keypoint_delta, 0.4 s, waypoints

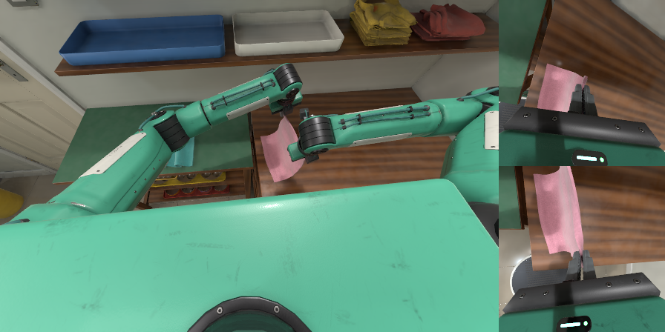R 191 516 302, 17 94 30, 94 -24 25, 6. L 139 517 502, 15 93 33, 94 -24 25, 3. Base. Camera 1467, 0 90 45, 100 0 0

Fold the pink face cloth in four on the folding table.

R533541509503502492511499494 L533540512507502486516501489 B500500500
